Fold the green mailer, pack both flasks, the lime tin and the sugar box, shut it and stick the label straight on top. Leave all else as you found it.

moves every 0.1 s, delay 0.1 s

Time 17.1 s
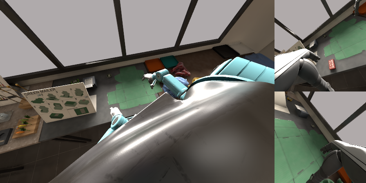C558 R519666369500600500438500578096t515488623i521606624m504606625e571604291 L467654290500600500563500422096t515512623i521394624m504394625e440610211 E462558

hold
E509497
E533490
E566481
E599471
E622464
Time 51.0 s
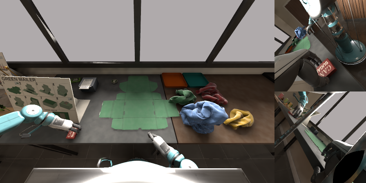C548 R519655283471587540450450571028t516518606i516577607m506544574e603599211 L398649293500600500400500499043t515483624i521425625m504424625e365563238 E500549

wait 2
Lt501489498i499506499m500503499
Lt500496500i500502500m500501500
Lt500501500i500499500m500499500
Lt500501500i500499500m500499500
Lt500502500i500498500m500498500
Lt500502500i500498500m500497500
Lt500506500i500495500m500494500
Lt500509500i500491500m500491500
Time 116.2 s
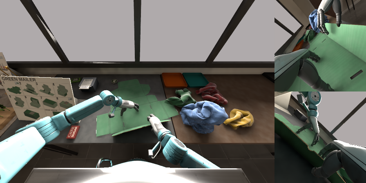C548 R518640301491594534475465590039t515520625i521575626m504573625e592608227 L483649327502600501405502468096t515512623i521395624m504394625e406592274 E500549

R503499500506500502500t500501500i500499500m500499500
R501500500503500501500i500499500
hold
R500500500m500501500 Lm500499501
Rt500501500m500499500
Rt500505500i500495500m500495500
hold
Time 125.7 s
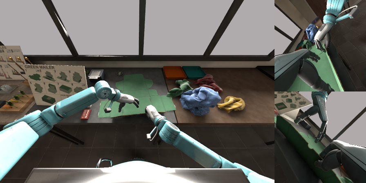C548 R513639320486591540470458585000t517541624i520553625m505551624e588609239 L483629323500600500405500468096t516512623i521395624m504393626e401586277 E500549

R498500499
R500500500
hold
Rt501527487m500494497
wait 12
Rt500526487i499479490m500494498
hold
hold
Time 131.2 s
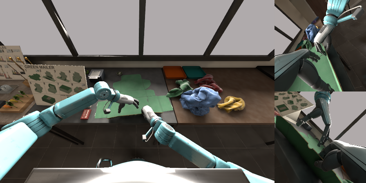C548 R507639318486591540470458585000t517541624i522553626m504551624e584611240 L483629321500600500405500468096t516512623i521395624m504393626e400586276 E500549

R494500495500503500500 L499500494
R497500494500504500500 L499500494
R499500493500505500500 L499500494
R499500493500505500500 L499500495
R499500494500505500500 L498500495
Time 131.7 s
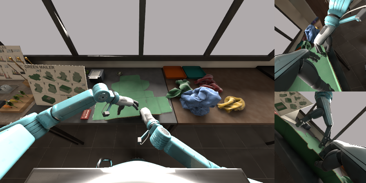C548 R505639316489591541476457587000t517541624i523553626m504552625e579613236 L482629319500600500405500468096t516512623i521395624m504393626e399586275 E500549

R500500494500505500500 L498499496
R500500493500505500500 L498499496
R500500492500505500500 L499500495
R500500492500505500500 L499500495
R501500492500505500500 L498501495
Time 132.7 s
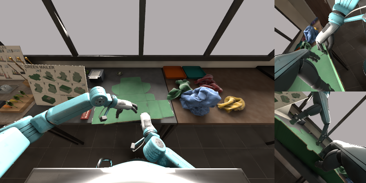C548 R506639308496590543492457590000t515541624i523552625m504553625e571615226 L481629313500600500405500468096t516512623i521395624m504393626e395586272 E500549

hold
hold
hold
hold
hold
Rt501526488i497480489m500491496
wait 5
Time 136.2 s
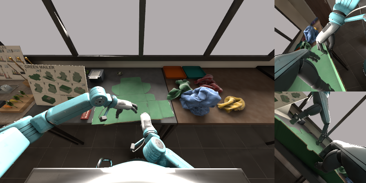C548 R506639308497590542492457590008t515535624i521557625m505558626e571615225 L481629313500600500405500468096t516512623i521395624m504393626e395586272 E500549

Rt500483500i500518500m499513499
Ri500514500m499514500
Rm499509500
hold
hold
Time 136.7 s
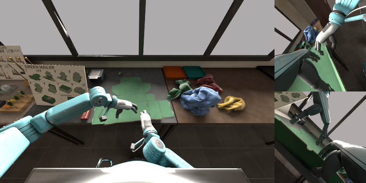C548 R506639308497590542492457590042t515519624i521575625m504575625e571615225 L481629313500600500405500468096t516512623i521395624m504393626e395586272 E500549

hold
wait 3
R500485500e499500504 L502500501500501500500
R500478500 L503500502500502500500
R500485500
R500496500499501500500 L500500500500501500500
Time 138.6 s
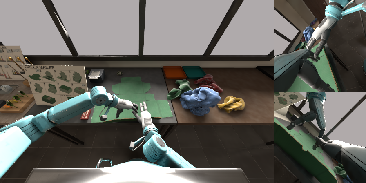C548 R506633307497591542492458591031t568595578i526638603m504646610e570615226 L482629314501600500405501470096t516512623i521393623m504393626e396586273 E500549

Rt488507497
Rt488507498 L500507498
Rt487507499 L502516497
Rt487507498 L504523496i501503501
R501496502501501502500t485508497 L504526495i502504501
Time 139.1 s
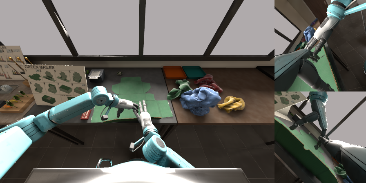C548 R506634307498591541491459591036t563598579i527644597m504654602e570615226 L483631315501600500405501469096t516512623i520392623m504393626e398588272 E500549

L504527494
Rt487509494 L504529493i502505502
Rt486509493 L503530492i502507503
Rt486510492 L503531490i501508503
R499499501t497502497 L502520497i500499500
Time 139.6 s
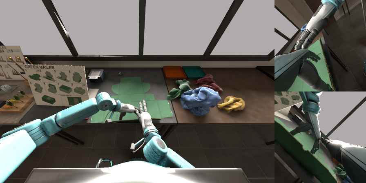C548 R506633307497590543492457590028t549606575i527644597m504654602e571615226 L485644313501600498405501469096t515512623i522399626m504393626e401592270 E500549

Rt503499500 L501510499i499495498
Rt505498501 Li499493498
Rt506498501
Rt505498501
Rt502499500 L500500499
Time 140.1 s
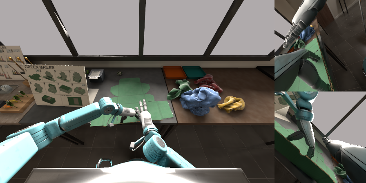C548 R506633308497591542493458590028t553605574i527644597m504654602e570615226 L485648313500600500405500470096t515512623i521394624m504393626e401593269 E500549

Rt502499500 L501500495
Rt502499500 L502500492
Rt501500500 L501500491500502500500
L499500492500503500500t501499500
L498500493500504500500
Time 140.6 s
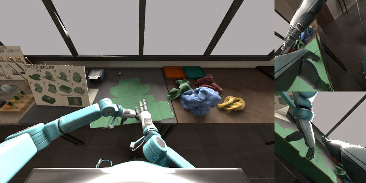C548 R506633308497591542493458590030t556604574i527644597m504654602e570615226 L486648310500600500404500471096t515512623i521394624m504393626e401594268 E500549

Rt501500500 L499500492500504500500t501498500
L500500491500504500500t501497500
L500500491t501497501
Rt497501500 L500500491500502500500t501497501
Rt496501500 L500500491
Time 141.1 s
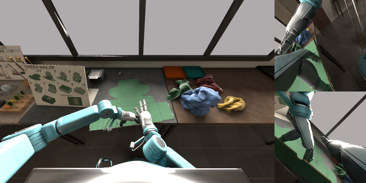C548 R506633308497591542493458590030t557603574i527644597m504654602e570615226 L485647305500600500403500478096t516508623i521394624m504393626e399593267 E500549

Rt497501500 L501500490500501500500
Rt501499500 L501500491499501500500
Rt502499500 L501500495
Lt500502500
Lt499505500
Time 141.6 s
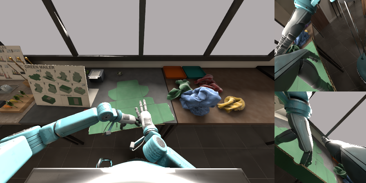C548 R506633308497591542493458590030t555604574i527644597m504654602e570615226 L485648301500600500402500479096t516507624i521394624m504393626e398594266 E500549

Lt499505499
hold
R501500501499500502500 L500500500
R503499503497498508500
R505497504496497514500 L499501500
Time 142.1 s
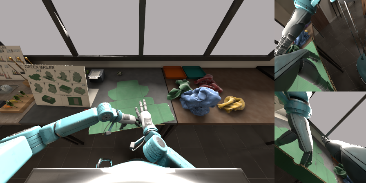C548 R506633308496591542493458591030t555604574i527644597m504654602e570615226 L485648301500600500402500479096t515512623i521394624m504393626e398594266 E500549

R507495505495496516500
R506495506494496516500e524494507
R506495507494497516500 L500501500
R507495507494497516500
R507494506493497516500 L500501499
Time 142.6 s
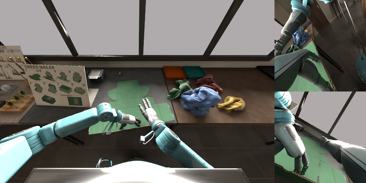C548 R508631310469590532498466594030t555604574i527644597m504654602e581613229 L485648301500600500402500479096t515512623i521394624m504393626e398594266 E500549

R508494505492497516500 L499501499i501500500
R509494505492498516500
R509493505492498516500
R509493505491498515500
R510493506490498514500 Li500499500
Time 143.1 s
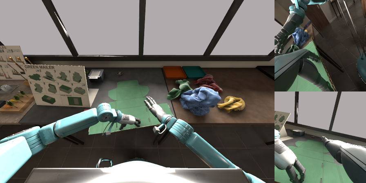C548 R511626313441579516501481598030t555604574i527644597m504654602e595606234 L485648301500600500402500479096t515512623i521395624m504393626e398594265 E500549

R510492506490498514500e525483514
R510491507490498515500
R511491508489498514500
R511490508489499513500
R511490508488499513500
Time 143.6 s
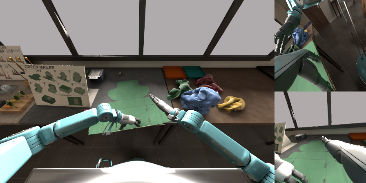C548 R516621316422563500500501600030t555604574i527644597m504654602e607597241 L485648301500600500402500479096t515512623i521394624m504393626e398594265 E500549

R511491509488499513500 L500500500501500500500
R511491511488499513500 L500501500502500500500
R512490512487500512500 L500501499503500500500
R513490511486500511500 L500501499504500500500
R513491511486500511500 L500502499504500500500
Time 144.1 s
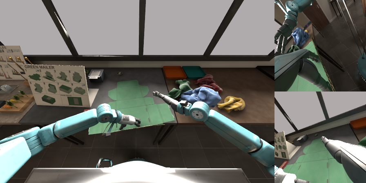C548 R522615321410542487497523597030t555604574i527644597m504654602e613588248 L485648301500600503402501479096t515512623i521394624m504393626e397594264 E500549

R511492511486500511500 L500502499504501500500
R508491510486500510500 L500502499504501500500
R506490510485500510500 L500503499504500500500
R506490510485501509500 L500503499504500501500
R506493511485501508500 L499503500504500501500i500501500m500500499
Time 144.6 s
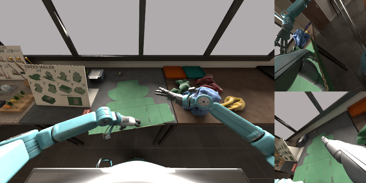C548 R526610326404520479491547588030t555604574i527644597m504654602e613587253 L485649301501599511402503480096t515512623i521394624m504394626e397595262 E500549

R506496512485501508500 L499503500504500501500
R505498512484502508500 L499503499504500500500
R505499513484502507500 L499503499504500500500
R504500514484502506500 L499502499504500500500
R505501515484502505500 L499502499504500500500m500500501
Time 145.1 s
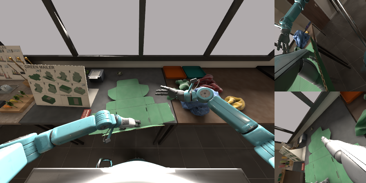C548 R529607332402502478485566573030t555604574i527644597m504654602e610588257 L485649301500598517402504480096t515512623i521395624m504393625e396596260 E500549

R504502516483502505500 L499503499504500500500
R504502517483503504500 L499503499504500500500t501500500
R503503518483503503500 L500503499503500500500t501500499i500501500
R503504518483503503500 L500504499503500500500t501501499i500502501
R502504518483503502500 L500504499504500500500t500502499i500503501
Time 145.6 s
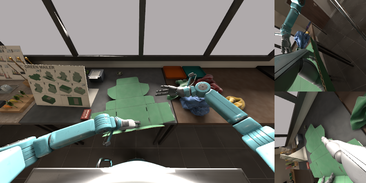C548 R531608341402488484482584550030t555604574i527644597m504654602e605587265 L485650301500597524402505480096t515512623i521395624m504393625e396597257 E500549

R502505517484504501500 L499504499504500501500t500504498i501504501
R502506518484504501500 L499503499504500501500i501505501
R502507518483504500500 L499503499503500500500t501503498i501505501
R502507519483504500500 L499504499503500500500t501502499i501506502
R502505516485504499500 L499504499503500501500
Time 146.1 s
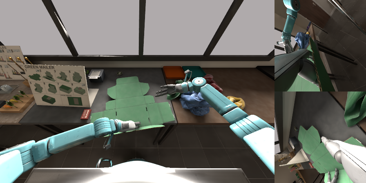C548 R532610350402482495481595523030t555604574i527644597m504654602e598585275 L485650301500595531402507481096t514516620i521398625m504394626e395598254 E500549

R501503509 Li501506502
R500501503498501500500 L500502500t501501500i501507502
L499502500500500501500
hold
Li501506501
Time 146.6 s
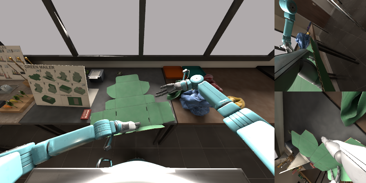C548 R533612355402482502482598511030t555604574i527644597m504654602e594583279 L485651300501594535402508481096t515517620i521400626m504393626e395599253 E500549

Lt500498502i501505501
R500504502497502500500 Lt500497503
R501511505493506500500
R501516507491509501500 Lt500496502
R501518508490509502500
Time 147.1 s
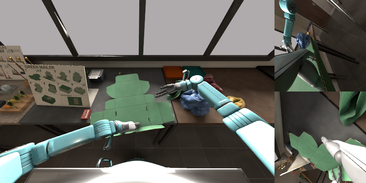C548 R533615357402482508483598506030t555604574i527644597m504654602e593584279 L485651300500594535402508481096t515514622i521401626m504393626e395599253 E500549

R499516508490509502500
R497514507490508502500 Lt501497501
R492511506492507504500 Lt501497501
R485507506494505507500
R481505506495504508500 Li500504501
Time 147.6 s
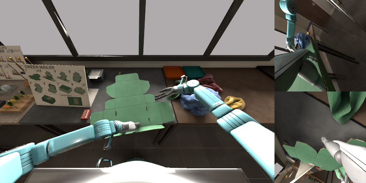C548 R531622361406479525476597492030t555604574i527644597m504654602e587587280 L485651300500594535402507481096t515512623i521401626m504393626e395599253 E500549

R479504504496503508500
R478504503497502507500
R478503504497502506500 Lt502498500i500503500
R477502504498501506500m501500500 Lt501499500
R476503503498501506500 Lt500501500i500501500
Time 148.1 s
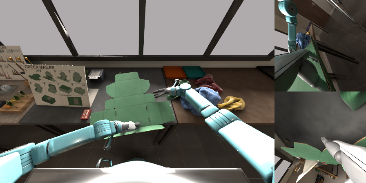C548 R520623363410468531463592487030t555604574i527644597m504654602e577590283 L485651300500594534402507481096t516510623i521403626m504393626e395599253 E500549

R481502501 Lt499502500i500502501
R491501501 Lt499502500i500503501
R498501500 Li500499500
R499500500500500501500 Li500497499
L500501501i500496499
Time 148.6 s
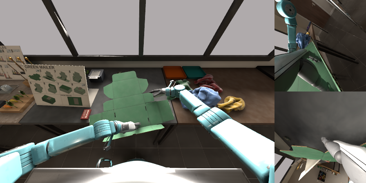C548 R514624364412465532459590486030t555604574i527644597m505654602e573590284 L485651300500594534402507481096t516512623i521404627m504394626e395599253 E500549

Li500496499
Li500496499m499501500
Li500494499
Li500494499
hold
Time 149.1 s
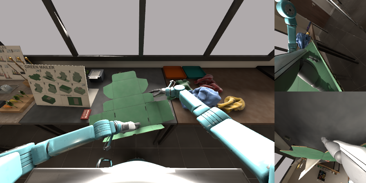C548 R514624364412464531459590486030t555604574i527644597m505654602e573590284 L485651300500594534402507481096t515512623i521397625m504394625e395599253 E500549

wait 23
Lm499500500
hold
hold
hold
hold
hold
hold
hold
hold
hold
hold
Lm499501501
hold
hold
hold
L501493505497499501500
L502485509493500501500
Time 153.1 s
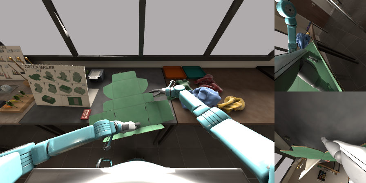C548 R514624364412464532459590486030t555604574i527644597m505654602e573590284 L485651300500594534402507481096t515512623i521396625m504394626e395599253 E500549

L504482511492500501500
Rm499500500 L504484512493500501500m501499499
L505489515494499501500
L507494518494499501500
Rm500499500 L508497520494499501500
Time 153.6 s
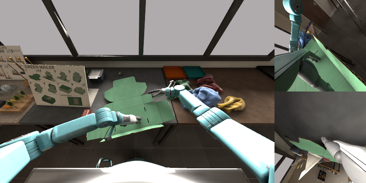C548 R514624364412464532458590486030t555604574i527644597m504654602e573590284 L487644307498598522402503480096t515512623i521396625m504394625e400595265 E500549

L508498520495500501500
L507503518495500500500
L506507515495500500500
Rm500501500 L503513512496499500500
L502516509497500499500
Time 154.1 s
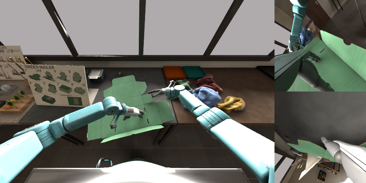C548 R514624364412464532459590486029t555604574i527644597m504653602e573590284 L491645316497599513402500479096t515512623i521396625m504393625e406594272 E500549

Rm500500501 L500512505
R500500500
Lm499499501
R500500500499500500500
Lm498499501
Rm498497503
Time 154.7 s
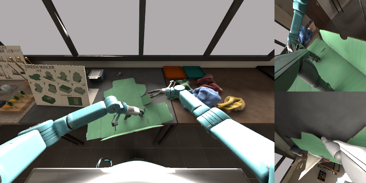C548 R514624364412465532459590486030t555604574i527644597m506655600e573590284 L491648318500599511402502480096t515512623i521396625m505394625e407594272 E500549

hold
hold
R500499501m497497503
hold
Lm498498501
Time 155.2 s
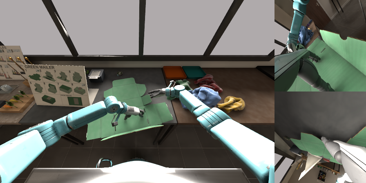C548 R514624364412465532459590486030t555604574i527644597m505654601e573590284 L491648318500599511402502480096t515512623i521396625m505394625e407594272 E500549

hold
hold
hold
R500500499m497497503 L500504499m497498500 B501500500
R500500496 L500504496 B504500500
R501500493m497497504e511503493 L500504494 B506500501
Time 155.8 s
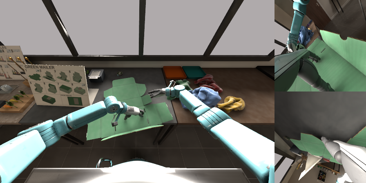C548 R514624364412465532459590486030t555604574i527644597m505653602e574590284 L491648318500599511402502480096t515512623i521396625m504394626e407595272 E500549

R501500491 L500504492 B509500501
R501500489 L500504489m499498499 B511500501
R501500487m497498503 L500504487 B513501501
R501500486 L500504486 B514501501
R501500485 L500503485 B514500501
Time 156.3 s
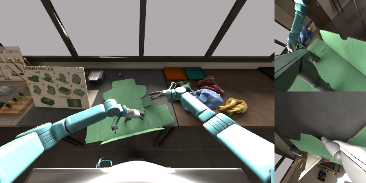C548 R514624359412465532459590486030t555604574i527644597m504653603e580593279 L492648312500599511402502480096t515512623i521396625m503393625e405596270 E500549

R502500485m498495505 L500503485 B514500501
R502500486m498494506 L501503486m500499501 B514500501
R501500488m498499500 L500503487499500502500m500499501 B512501501
R501499490m499500499 L500504489m500499501 B510501501
R501499492500501501500 L500504491 B508500501
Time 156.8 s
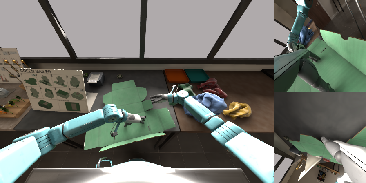C548 R515625351412465532459590486029t555604574i527644597m503651604e587596271 L492648305500599511402502480096t515512623i521396625m504393625e404597266 E500549

R500500494m499499501 L500503494500500502500m500500501 B505500501
L499503497 B502500500
R500499499m499498502 L499503498m500500501
hold
hold
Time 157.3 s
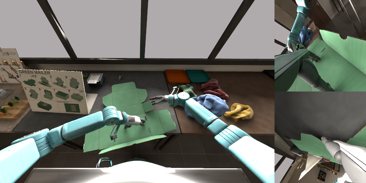C548 R516624349412464532459590487030t555604574i527644597m504654601e589597269 L493648303500599512402502480096t515512623i521396625m504392625e404598265 E500549

R500500500500500500500m499497503 L500500500500500500500m500501500
R500500500m499497504
Rm499497504
hold
Rm499499502 Lm501500500
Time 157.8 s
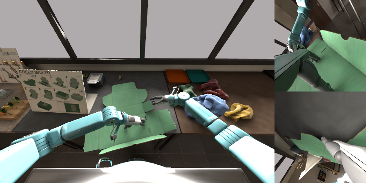C548 R516624348412465532459590487029t555604574i527644597m504652603e589597269 L493648303500599512402503480096t515512623i521396625m504393625e403598265 E500549

Rm500499501
hold
Rm500497503
Rm500499500
hold
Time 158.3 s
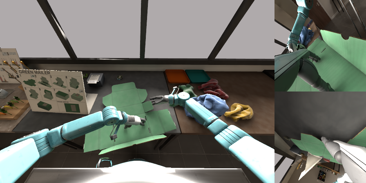C548 R516624348412465532459590487029t555604574i527644597m504652603e589597269 L493648303500599512402503480096t515512623i521396625m504393625e403598265 E500549

Rm500500499
Rm500499501 Lm500501501
Rm500498502
hold
Rm499498503
hold
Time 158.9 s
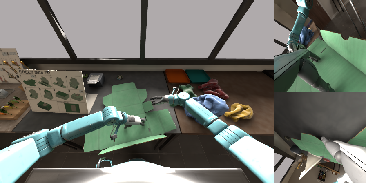C548 R516624348412464532459590487029t555604574i527644597m505652602e589597269 L493648303500599512402503480096t515512623i521396625m504394626e403598265 E500549

hold
Rm499500500
Rm499501500
hold
Rm499500500 Lm500501499
Rm499501499
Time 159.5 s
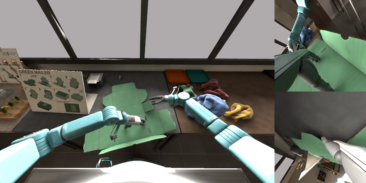C548 R516624348412465532459590487030t555604574i527644597m504654602e589597269 L493648303500599512402503480096t515512623i521396625m504394626e403598265 E500549

R497500500500499500500 L500502500
R494500500500498500500 L500504500499500501500
R492500499499497500500 L500505500
R492499499499496501500m499498502 L500506499m500500501
R491498499499496501500 L500507499499500502500m500499501
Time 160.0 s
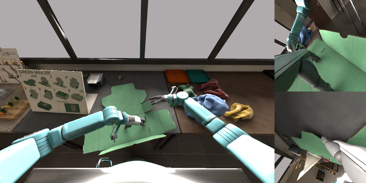C548 R513624348411465529459590485031t555604574i527644597m506657598e587597271 L493649303500599511402503480096t516513623i521396625m504396624e404598265 E500549

R490499500499497501500m497498502 L499509500i500498499
R491499500499498501500m496496505 L499509500t499499500i500497499m500497501
Rm495495506 Lt498499500m500495501
Rm494494507 L499508500499501503500t498498501i500496499
Rm494493507 Lt497497501m500493501
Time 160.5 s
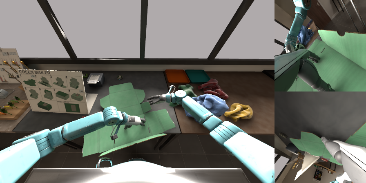C548 R511625348410466526461591484032t555604574i527644597m507657597e585596273 L493649303500599511402503480096t516514622i521394624m504398625e404598265 E500549

Rm493493507 Li501500500m500492501
R497498499500499502500m493494507 Li501500500m500491500
R497496497503496503500m493492509 Lt498497501i500499500m500490500
R498493494506494503500m493492510
R497491493508493503500m492491510 Lm501490500
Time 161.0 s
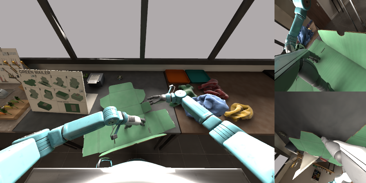C548 R511624347409465521461591486031t555604574i527644597m506656598e584596273 L493649303501599512402503481096t515513623i522395624m504396626e404598265 E500549

R497491493508492503500m492493508 Lm501491499
R496492494507492503500m492491510 L499509499m501491499
R496492493507492503500m492490510
R497493492507492504500m492489511 Lm500493499
R498494491507492504500m491489511
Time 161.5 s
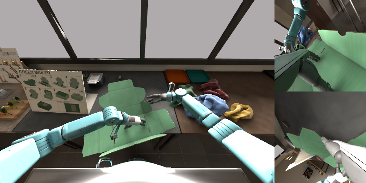C548 R511621343408461501461592498030t555604574i527644597m505654600e583595275 L493649303501599512402503480096t515513623i521394624m504392625e404598265 E500549

R498494491507492504500m492490510
R498494491508491504500 Lm500496500
R498494490507491504500m492490510
R498494490507491504500m492491509 Lm501498500
R499495490507491504500 Lt498497501m501499501
